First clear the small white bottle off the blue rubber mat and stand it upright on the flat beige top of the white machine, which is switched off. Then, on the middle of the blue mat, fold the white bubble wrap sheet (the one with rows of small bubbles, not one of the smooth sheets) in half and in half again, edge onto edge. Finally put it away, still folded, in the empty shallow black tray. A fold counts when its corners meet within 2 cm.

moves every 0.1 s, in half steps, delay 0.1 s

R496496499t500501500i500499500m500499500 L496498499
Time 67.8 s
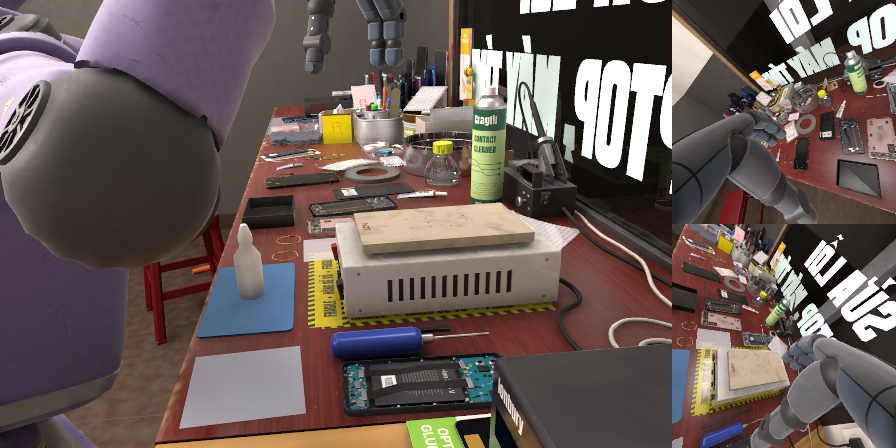C519 R503506380500600500566500575083t517489604i526592607m507592607e472515312 L449487487500600499433499426082t517511604i526408607m507408607e371462510

R488504505500490500500t500511501i500488500m500488500
R478516513500476500500
R470526519500468500500t500508501i500489500m500489500
R470528521500466500500t500506500i500496500m500496500
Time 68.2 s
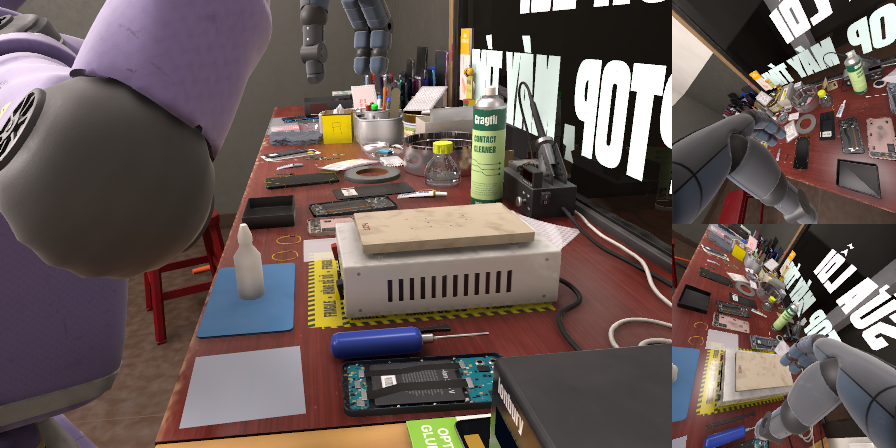C519 R499510383500600500555500584066t517499605i526581607m507581607e471516311 L449487486500600499433499426082t517511604i526408607m507408607e371462510

R470526521500464500500t500503500i500499500m500500499
R468526521500464500500t500512501i500494500m500497500
R468526521502464500500t500502500i500499500m500499500
R468526519502464500500t500510500i500493500m500496500
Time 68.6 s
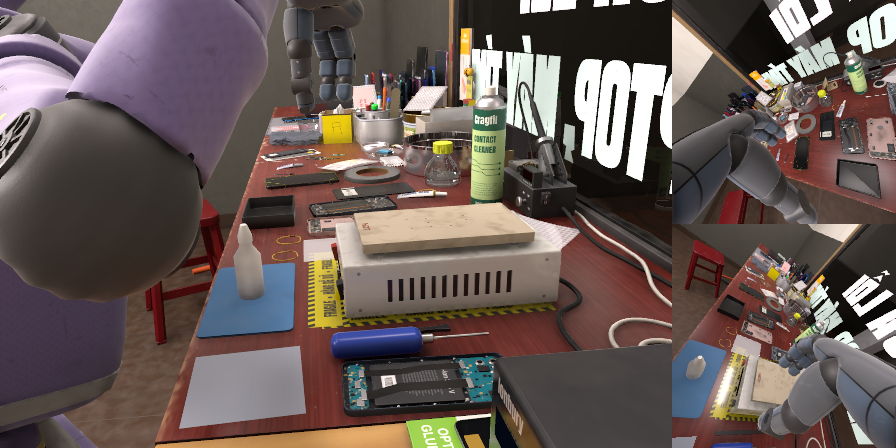C519 R493516387500600500531500595055t517507606i526577607m507577607e469519311 L449487486500600499433499426082t517511604i526408607m507408607e371462510

R468528519500464500500t500497500i500499500m500499500
R470528521500464500500e502498500
R470526521500464500500i500501500m500501500e505498503
R468526521500466500500i500501500m500501500e510504509
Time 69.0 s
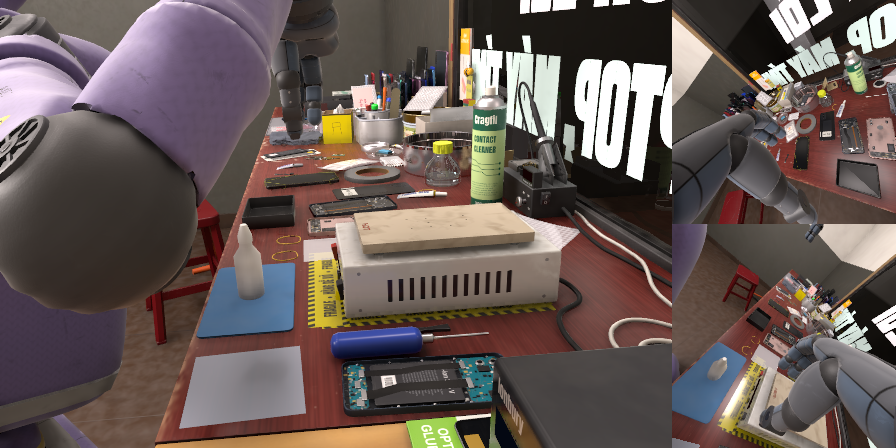C519 R487523392500600500504500600056t517505606i526576607m507576607e469519311 L449487487500600499433499426082t517511604i526408607m507408607e371462510

R468526521500466498500e514510510
R468526521500464500500e515504508
R470528521500464502500e516496510 L498498501
R470524519502464500500e514488510
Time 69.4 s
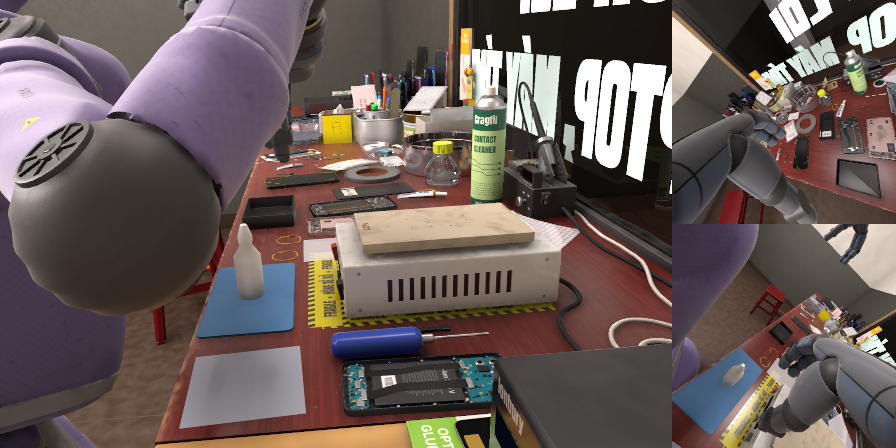C519 R481530397500600500475500597057t517504606i526576607m507576607e472520313 L449487487500600499433499426082t517511604i526408607m507408607e371462509

R468526519502464499500
R470528521500464500500
R470528521500466500500
R468526519500466500500
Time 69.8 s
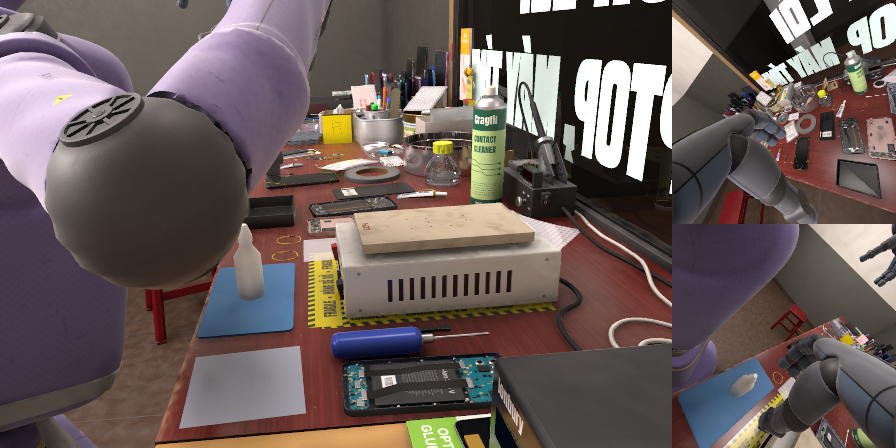C519 R476536401500600500453500588057t517504606i526576607m507576607e476518315 L449487487500600499433499426082t517511604i526408607m507408607e371462510

R468526519500464500500
R470526521500464500500
R470526519500468500500
R473522516500472500500
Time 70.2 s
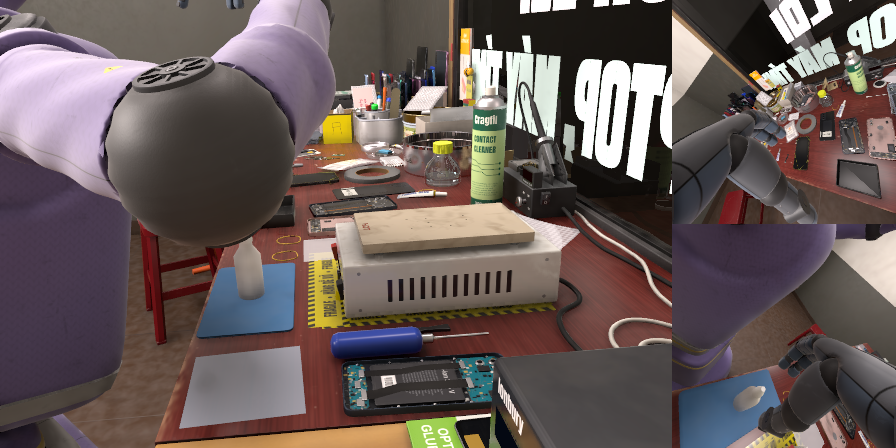C519 R470542406500600500432500573057t517504606i526576607m507576607e482514320 L449487487500600499433499426082t517511604i526408607m507408607e371462510

R483514510500480500500
R491504504
hold
hold
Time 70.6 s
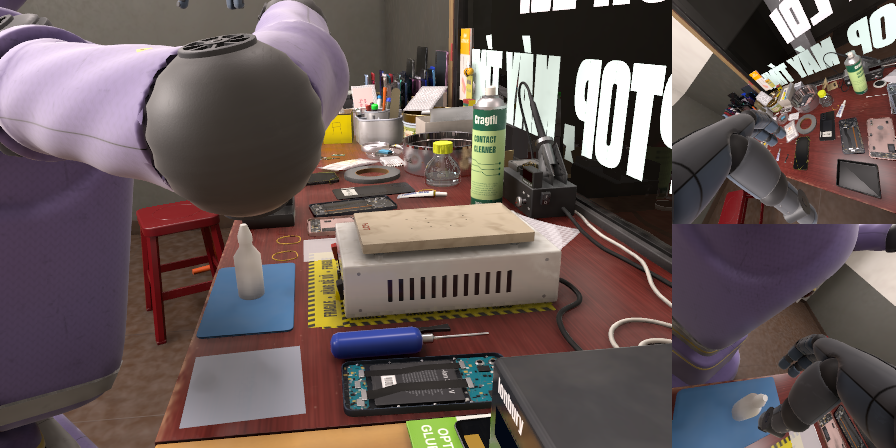C519 R468544407500600500425500567057t517504606i526576607m507576607e484513323 L449487487500600499433499426082t517511604i526408607m507408607e371461510

R498496500
hold
R498496500
R496494499
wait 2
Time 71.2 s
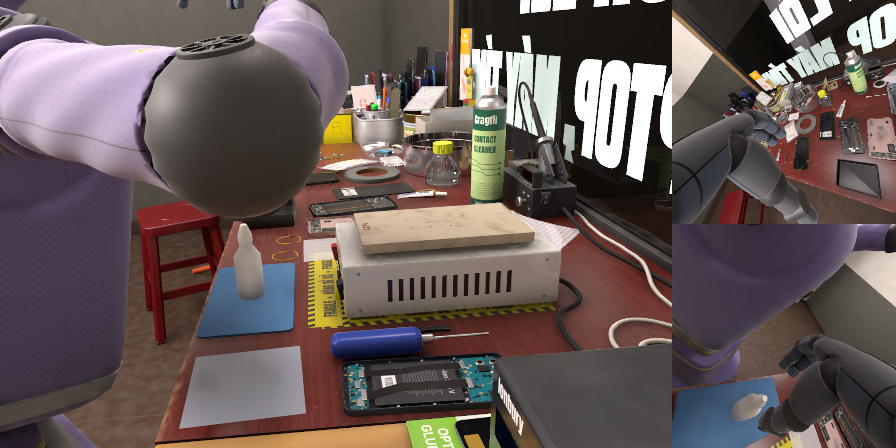C519 R467544407500600500426500567057t517504606i526576607m507576607e484513322 L449487487500600499433499426082t517511604i526408607m507408607e371462510

R498500501t500499500i500499500m500499500
R498518501t500501500i500498500
R496538499t501512500i500490499m500495500
R496548499t500502500i500498500m500498500
R496550499t500503500i500496500m500498500e498510501
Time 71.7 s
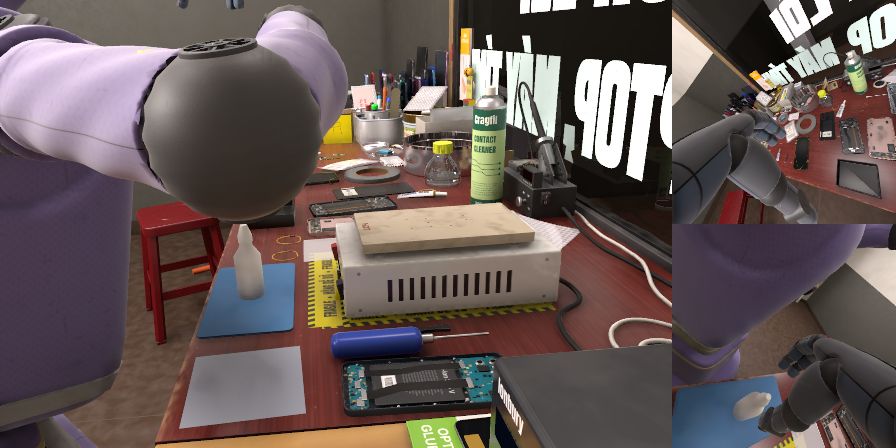C519 R467551407500600499426500567047t517510606i526572606m507572606e483514322 L449487487500600499433499426082t517511604i526408607m507408607e371462510

R498550500t500496499i500502500m500502500e500512502
R498548501502500499500e500510502
R498542501e501506502
R496534499t500499500e503500505
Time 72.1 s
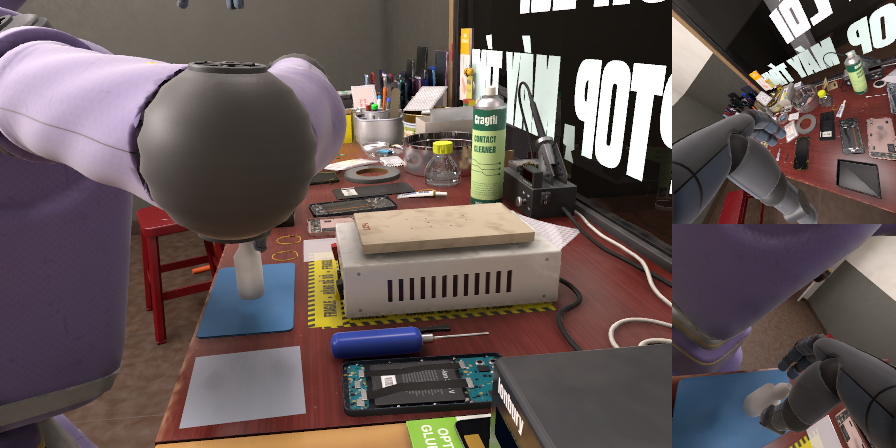C519 R467561408500600500425500567051t517507606i526573606m507573606e483516322 L449487487500600499433499426082t517511604i526408607m507408607e371462510

R498520500e504500507
hold
R498498500
hold
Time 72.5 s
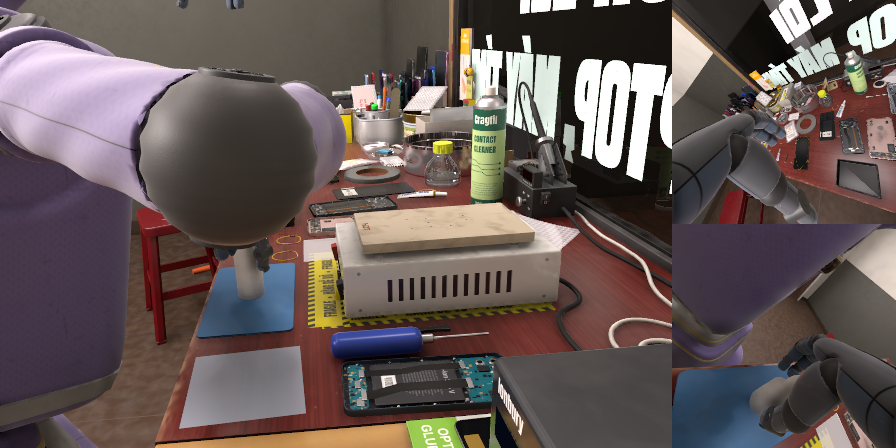C519 R467565408500600500425500567052t517506606i526574606m507574606e483516322 L449487487500600499433499426082t517511604i526408607m507408607e371462510

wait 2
Rt500512500i500488500m500488500
hold
Rt500511500i500488500m500488500
Rt500503500
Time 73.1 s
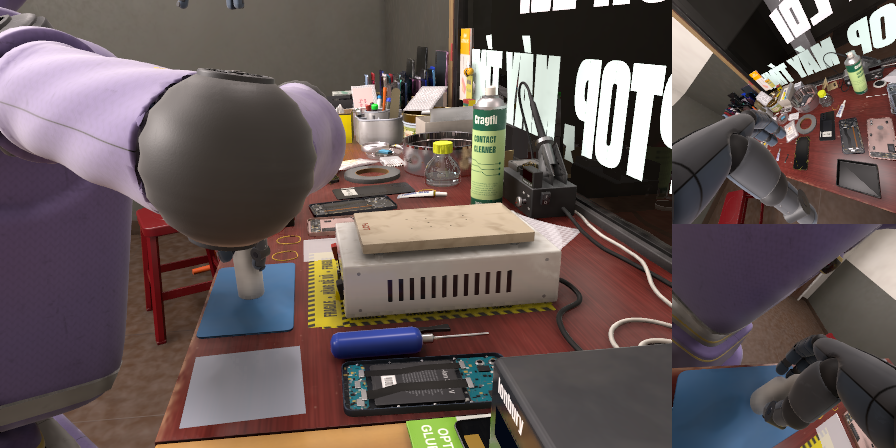C519 R467565408500600500425500567031t517516606i526563607m507563607e483516322 L449487487500600499433499426082t517511604i526408607m507408607e371462510

Rt500499500i500497500m500497500
Rt500504499i500497499m500499499
Rt500511498i500494498m500498499
Rt501515497i500491497m500497499
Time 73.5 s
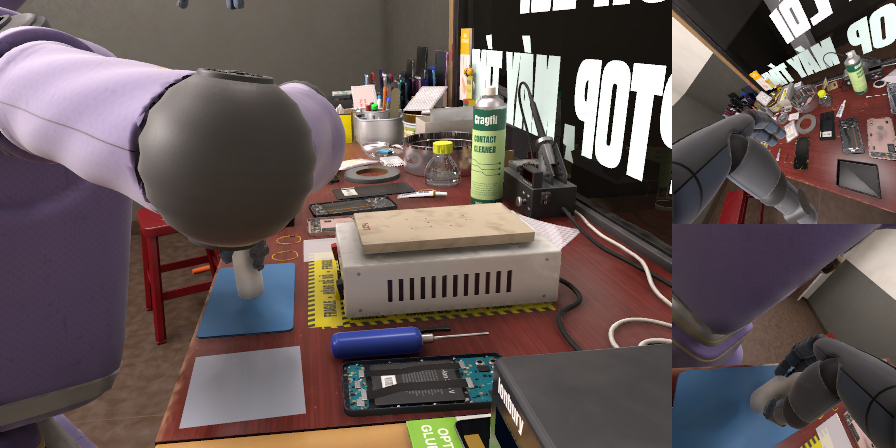C519 R467565408500600500425500567029t517517606i526561606m507561606e483516322 L449487487500600499433499426082t517511604i526408607m507408607e371462510

hold
Rt500515497i500489497m500494499
Ri500488497
hold
hold
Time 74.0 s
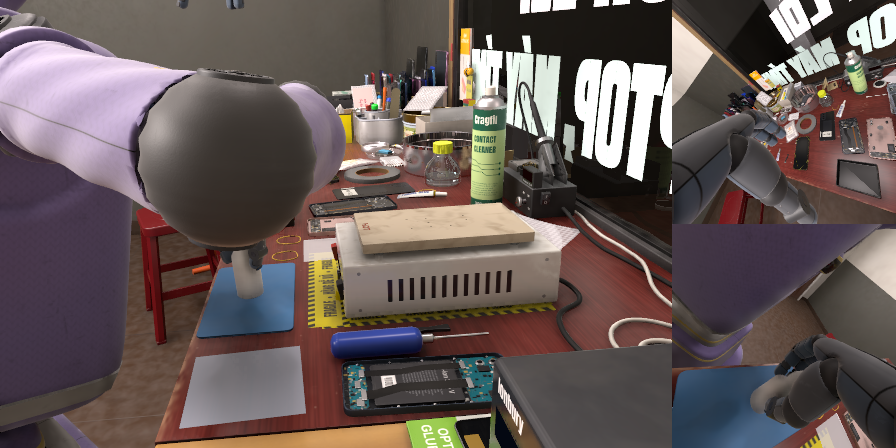C519 R467565408500600500425500567027t518518606i526560607m507560607e483516322 L449487487500600499433499426082t517511604i526408607m507408607e371462510

R502466500
R510436502t500514497i500490497
R522420503t500513498i500491497m500496499
R534416504t499512498
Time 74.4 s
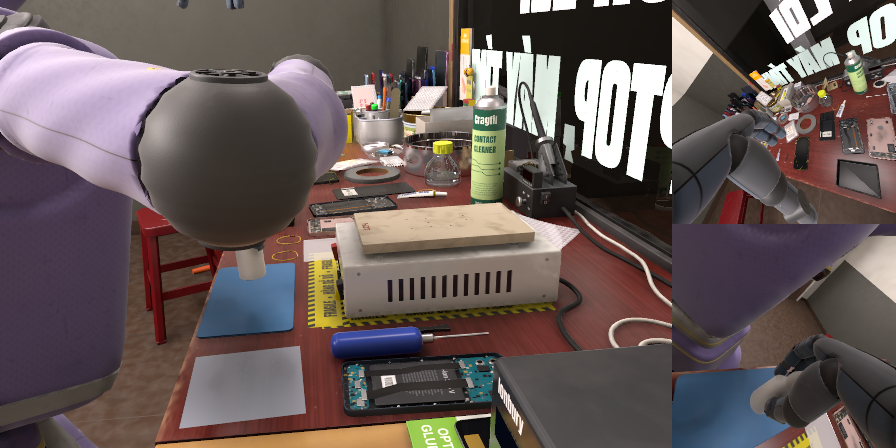C519 R470555408500600500426500567027t518518606i526560607m507560607e484516322 L449487487500600499433499426082t517511604i526408607m507408607e371462510

R549414508
R564420510498500500500t499511498i500492498
R569436511498508500500t499510498
R569454511500516500500i500493498m500497499
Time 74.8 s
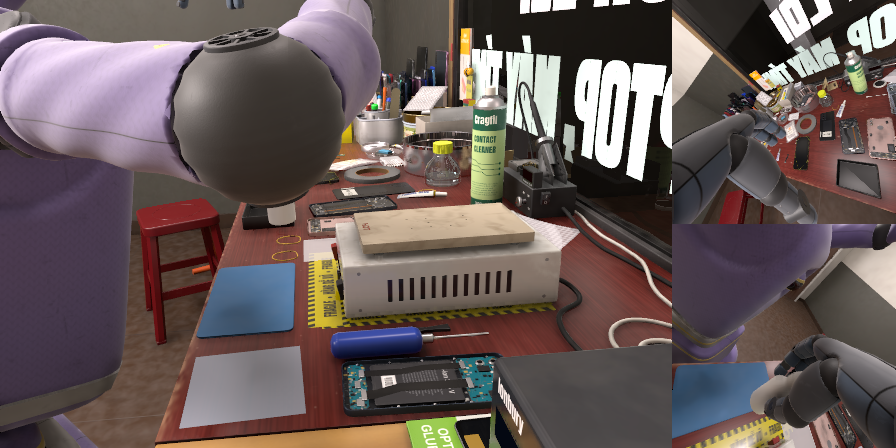C519 R483538410500600500427500568027t517517606i526560607m507560607e488511327 L449487487500600499433499426082t517511604i526408607m507408607e371462510

R566472508500526500500
R562486507500534498500t499509498
R562494509500538498500
R564498510500538498500t499510498
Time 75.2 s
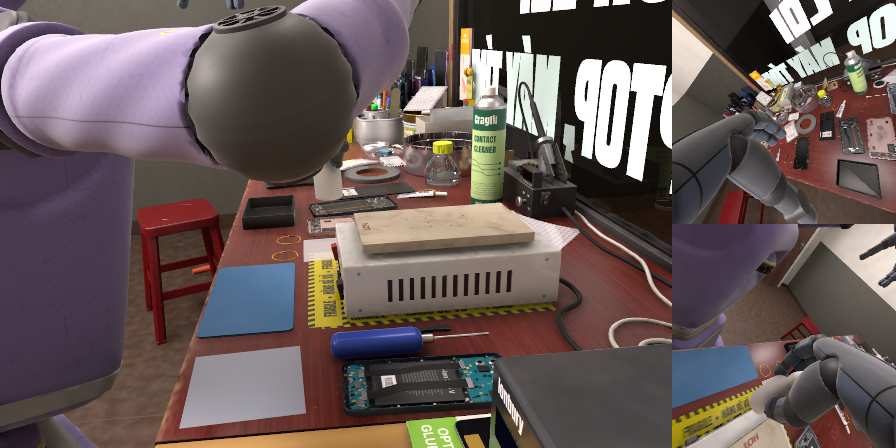C519 R499535412500600500448500585027t517517606i526560607m507560607e489509328 L449487487500600499433499426082t517511604i526408607m507408607e371462510

R564500510498536500500t500511498
R562500509500536500500t500513498i500491497m500496499
R552508507500532498500
R542518506500526498500
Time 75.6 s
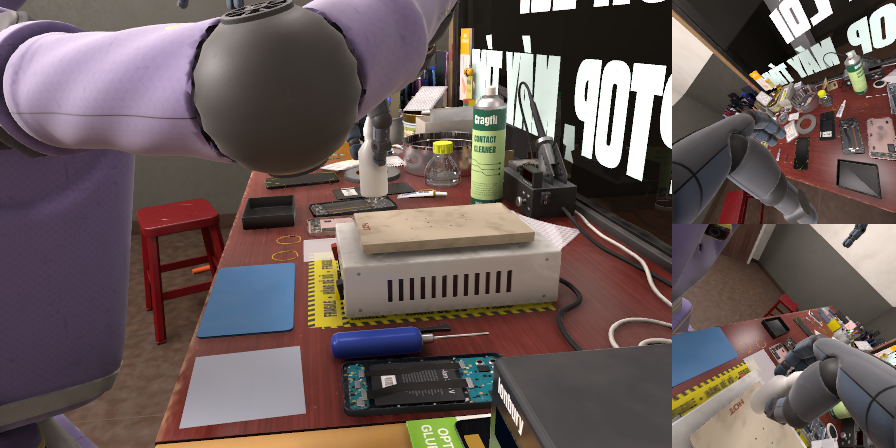C519 R512537414500600500470500595027t517517606i526560607m507560607e489509329 L449487487500600499433499426082t517511604i526408607m507408607e371462510

R522530503t500512498
R506534501500504500500
R498522500t500510498i500492498
R496506499i500493498m500497499
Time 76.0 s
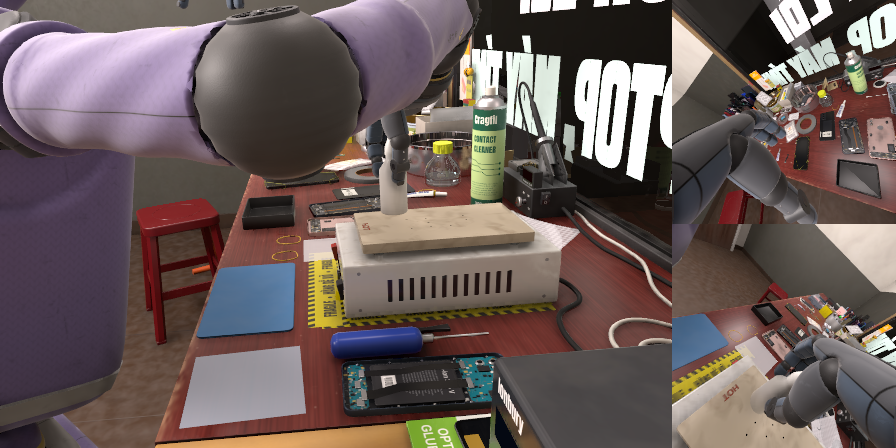C519 R514543414500600500474500597027t517517606i526560607m507560607e489509328 L449487487500600499433499426082t517511604i526408607m507408607e371462510

R496498499500500498500t499509498
hold
hold
Rt500512498i500492497m500496499
R496500499
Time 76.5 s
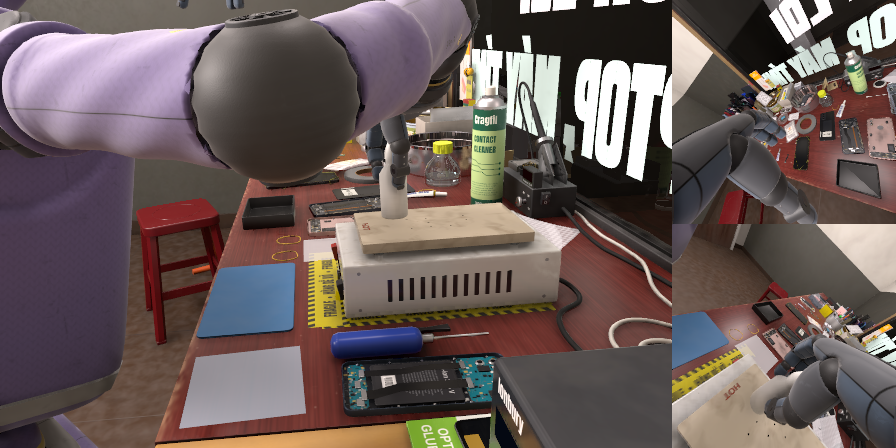C519 R514543414500600500474500597027t517517606i526560607m507560607e489510328 L449487487500600499433499426082t517511604i526408607m507408607e371462510

R496504499i500491497
R498506500
R498506500
R496506499i500492497
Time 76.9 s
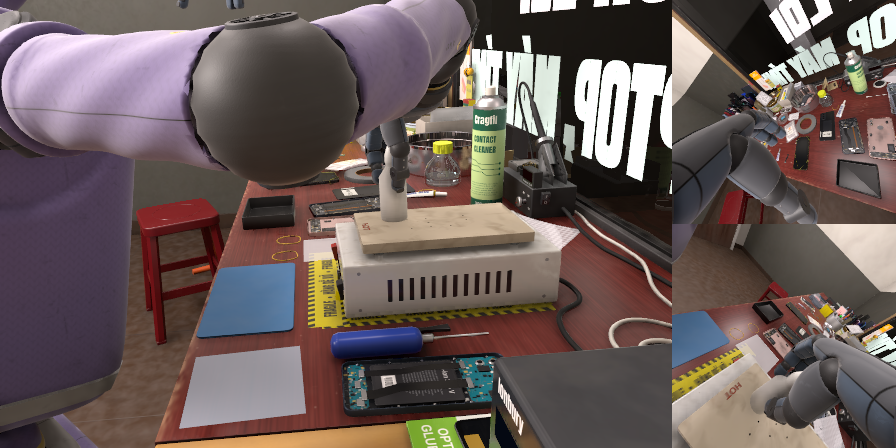C519 R514544414500600500474500597027t517517606i526559606m507559606e489510328 L449487487500600499433499426082t517511604i526408607m507408607e371461510

R496496499
hold
hold
hold
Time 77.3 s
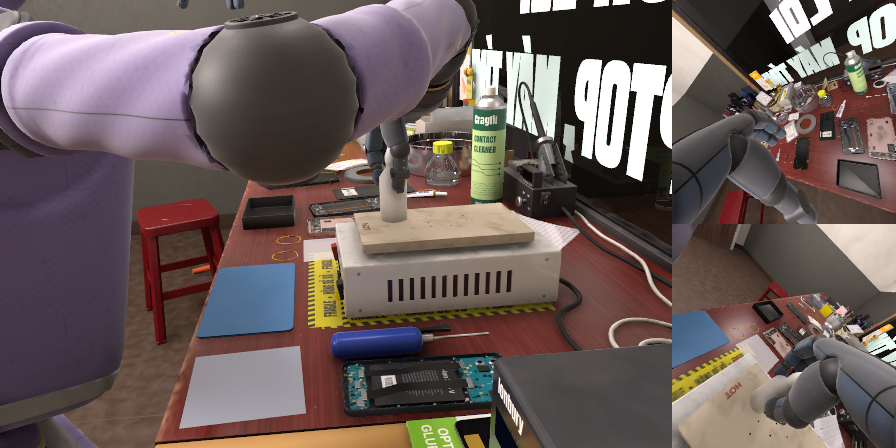C519 R514544414500600500474500597027t517517606i526559606m507559606e489510328 L449487487500600499433499426082t517511604i526408607m507408607e371462510

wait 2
Rt500506499i500496499m500498500
Rt500501500i500501500m500501500
Rt500498500i500502500m500502500
Rt500496500i500504500m500504500
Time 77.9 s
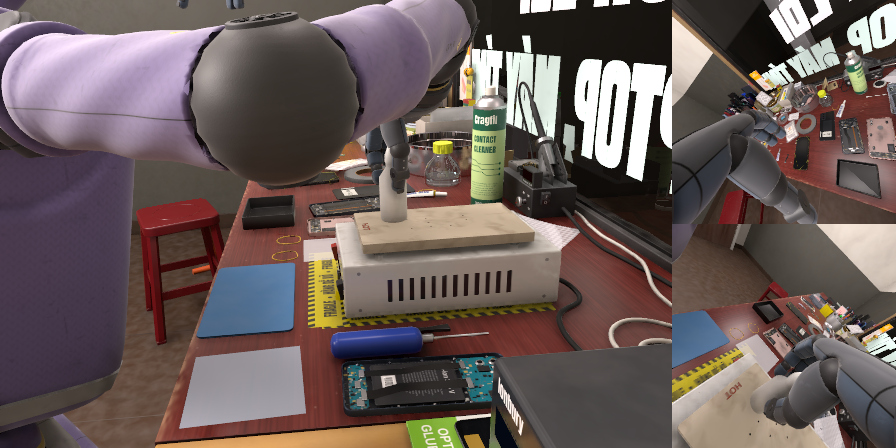C519 R514544414500600500474500597030t517516606i526561607m507561607e489510328 L449487487500600499433499426082t517511604i526408607m507408607e371462510

Rt500490500i500511500m500511500
Rt500489500i500511500m500513500
Rt500493500m500509500
Rt500499500
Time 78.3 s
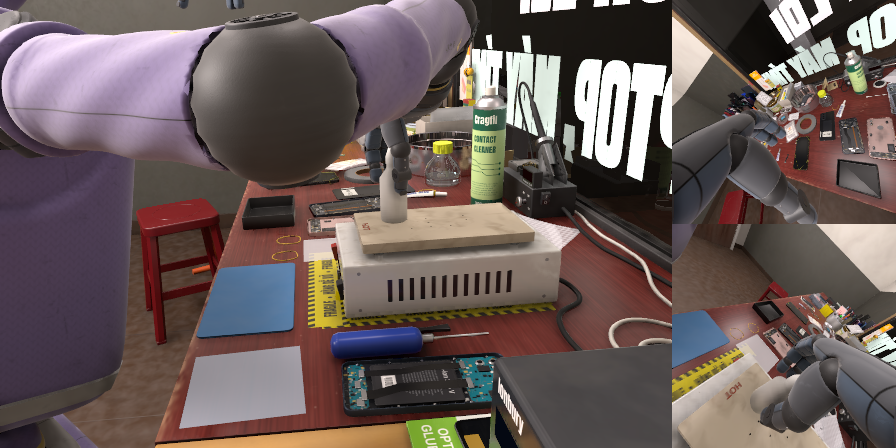C519 R514544414500600500474500597051t517506606i526572607m507572607e489510328 L449487487500600499433499426082t517511604i526408607m507408607e371462510

Ri500501500
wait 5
R498480501
R498452501
R500430500
